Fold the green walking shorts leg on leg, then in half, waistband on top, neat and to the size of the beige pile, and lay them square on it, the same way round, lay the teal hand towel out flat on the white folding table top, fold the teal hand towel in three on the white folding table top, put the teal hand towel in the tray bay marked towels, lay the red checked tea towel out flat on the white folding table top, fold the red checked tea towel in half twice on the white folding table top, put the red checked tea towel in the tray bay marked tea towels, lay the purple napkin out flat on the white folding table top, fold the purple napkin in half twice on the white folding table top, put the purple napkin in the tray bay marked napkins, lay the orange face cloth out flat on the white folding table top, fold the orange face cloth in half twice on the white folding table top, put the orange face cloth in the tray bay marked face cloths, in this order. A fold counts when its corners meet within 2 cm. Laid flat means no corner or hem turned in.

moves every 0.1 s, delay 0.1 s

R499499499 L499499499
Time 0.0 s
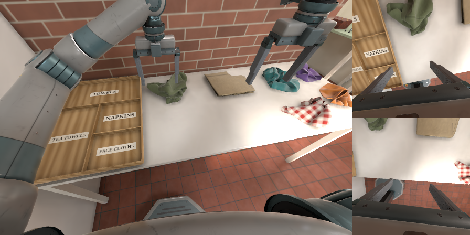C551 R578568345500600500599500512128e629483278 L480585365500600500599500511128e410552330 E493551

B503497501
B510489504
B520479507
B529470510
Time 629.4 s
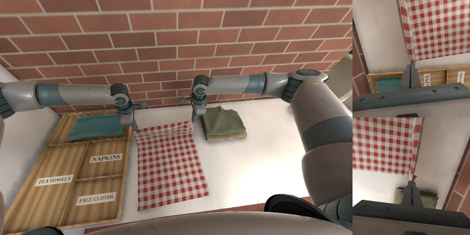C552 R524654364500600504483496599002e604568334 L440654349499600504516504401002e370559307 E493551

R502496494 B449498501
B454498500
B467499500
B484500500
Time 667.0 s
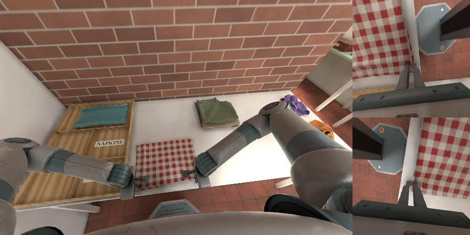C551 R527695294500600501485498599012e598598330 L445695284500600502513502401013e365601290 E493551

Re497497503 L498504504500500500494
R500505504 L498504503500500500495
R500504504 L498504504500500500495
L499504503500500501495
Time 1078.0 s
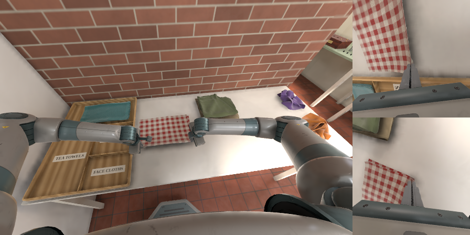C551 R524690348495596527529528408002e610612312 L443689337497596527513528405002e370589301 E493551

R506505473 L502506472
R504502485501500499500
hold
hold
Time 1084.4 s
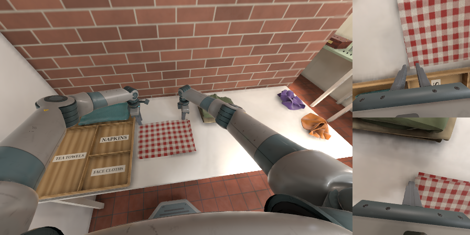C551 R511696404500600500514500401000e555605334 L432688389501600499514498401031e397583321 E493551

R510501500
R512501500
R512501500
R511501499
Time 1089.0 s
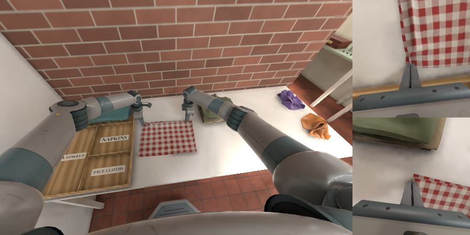C551 R518695399500600500514500401004e567607332 L435696390501600500513500401002e402589321 E493551

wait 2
R501497496 L499496496
R501491495 L499490495
R501484495 L499482494
R501479495 L500475493
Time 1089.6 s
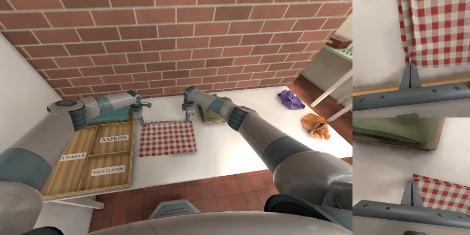C551 R518693398500600500514500401002e569607331 L435694389500600500513500401002e400588320 E493551

R502474494 L501471491e486481501
R503471493 L501470490e487480501
R503474491 L501474491
R503479492 L500479493
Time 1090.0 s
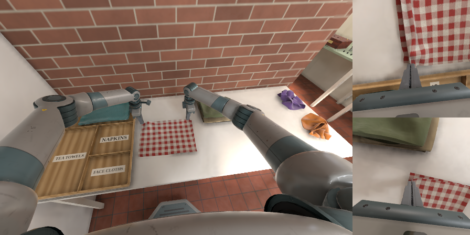C551 R519686397500600501514501401002e573606332 L435686387500600500513500401002e396583320 E493551

R502487493 L500487496
R501493496
hold
hold
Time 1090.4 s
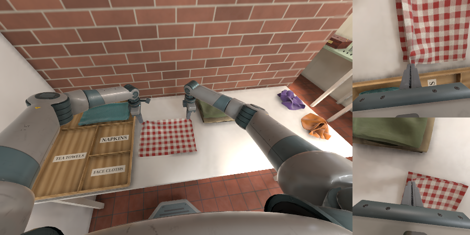C551 R519683395500600500514500401002e576604332 L435682386500600500513500401002e393579320 E493551

L500499498
hold
R501498498 L500498497
R502493493 L501492492
R503486486e511495501 L502485486
R505476479 L504476479
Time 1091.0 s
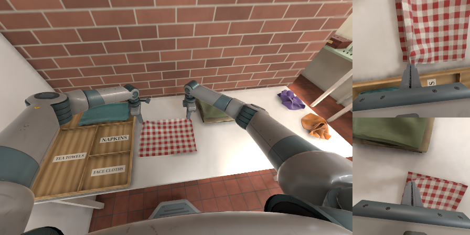C551 R519682394500600500514500401002e578604331 L436681385500600500513500401002e392578319 E493551

R507469473 L505470472
R507465469499500500500 L506466469
R508463467 L506465467
R508463465 L507464467e481477493
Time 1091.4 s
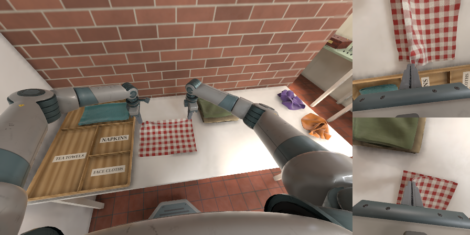C551 R521673387500600501514501401002e587602330 L437673377500600500513500401002e384572317 E493551

R509464464 L509464466e483476494
R510465463 L511464464
R511467464 L512465463
R510471468 L511469467
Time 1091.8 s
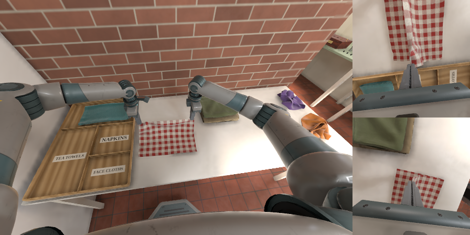C551 R523663377500600501514501401002e594601329 L439663368500600501513500401002e379566315 E493551

R508477474 L508475473
R506485483 L505485482
R503492490 L503492490
hold
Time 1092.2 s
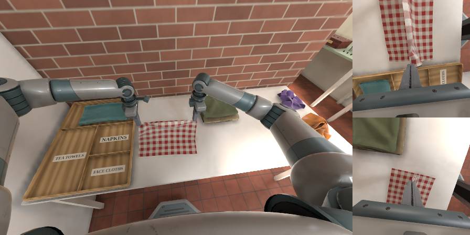C551 R526655369499600500514500401002e599599327 L442655360500600500513500401002e375561313 E493551

hold
hold
hold
hold
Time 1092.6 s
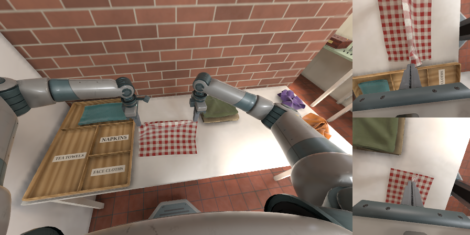C551 R526654368500600500514500401002e600599327 L443654359500600500513500401002e375561313 E493551

hold
L500498499
hold
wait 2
R500498498
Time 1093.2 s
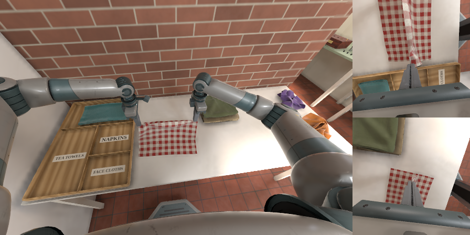C551 R526654368500600500514500401002e600599327 L443654359500600500513500401002e375561313 E493551

R501498497 L500499498
R501498496 L501499496 B502499501
R502499494 L501499494 B504499502
R503500492500501500500 L502500493 B507498503
R504500489e505499497 L503500492500501500500 B508498503
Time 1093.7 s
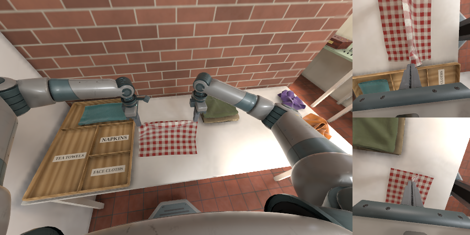C551 R526654368500600500514500401002e600599327 L443654358500600500514500401002e375561313 E493551

R504499486 L504500490 B510497504
R505499483500501500500 L505499487500502500500 B511497505
R505499480500502500500 L505499485 B512497506
R506500479 L505499484500502500500 B513497507
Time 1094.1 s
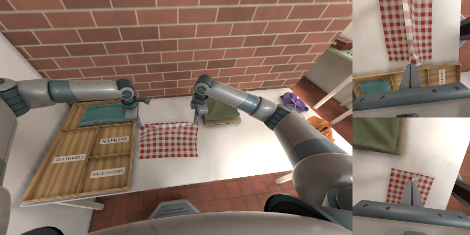C551 R527654364500600500513500401002e603599325 L444654356500600500513500401002e375561313 E493551

R506499478500502500500 L505499483 B515496507
R506499477499502499500 L505499482500502500500 B515495508
R507500476499502499500 L506500482 B515495508
R507499475499502500500 L506499481500502500500 B516496508
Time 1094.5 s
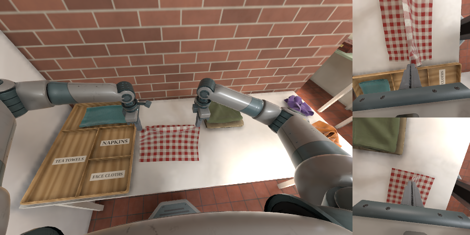C551 R529655357500600500510500401002e607601323 L446654350500600500510500401002e374562312 E493551

R507498474500502500500 L506499481500502500500 B516496507
R506499475500502500500 L505499481500502500500 B516496507
R506499475 L505499481500502500500e501498501 B515496507
R506499477500502500500e509501494 L505499482500502500500 B514496507
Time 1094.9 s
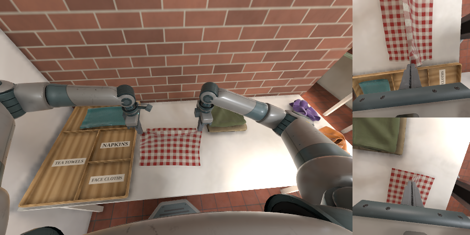C551 R531655350500600500509500400002e610602320 L447654345500600500509500400002e373562311 E493551

R505499478e508500495 L505499483 B513496507
R505499479499502500500 L504499484499502500500 B512497506
R504499481 L503499486 B511497505
R503499484 L502500487500502500500 B509497504
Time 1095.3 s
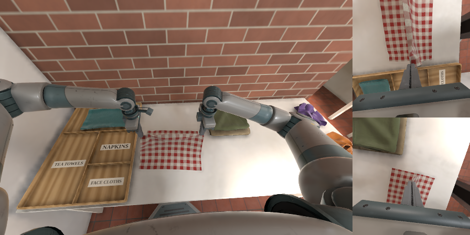C551 R533654343500600500507500400002e612602317 L449654340501600500507500400002e373561311 E493551

R502499486500501500500 L502499489 B507498504
R502499489 L502499491 B505499503
R501499491 L501499493 B504499502
hold
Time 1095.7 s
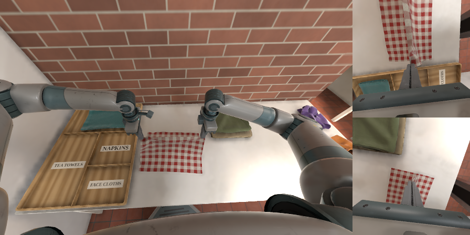C551 R534654339499600500505500400002e614602316 L450654337501600500505500400002e372561311 E493551

hold
R501499498
hold
hold
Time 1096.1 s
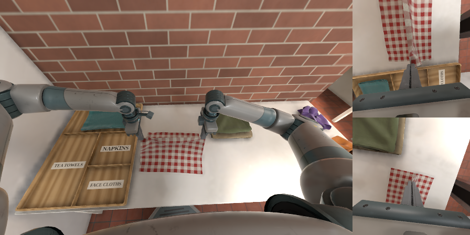C551 R534654338499600500505500400002e615603315 L450654336501600500505500400002e372561311 E493551

L500499499
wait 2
R502505502499500500500 L501506503499500500500
R504511506497500500500 L502513508497500500500
R507519512495500499500 L505521513495500500500
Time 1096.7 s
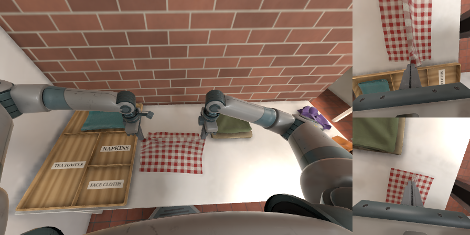C551 R534654338499600500505500400002e615603315 L450654337501600500505500400002e373561311 E493551

R508525517494500499500 L507525517494500500500
R507529520493501499500 L506528519493500500500
R504530521493501499500 L503528520493500500500
R501530522492500499500 L500529520492500500500
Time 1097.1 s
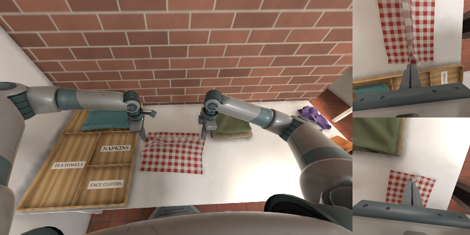C551 R536661343500600493505493400002e614604315 L452662341501600493505493400002e377566314 E493551

R500530523492500499500 L498530521492500500500
R500529523492500499500 L498530521491500500500
R500529523492500500500 L498529522491500500500
R500529522491500500500 L498528522491500500500
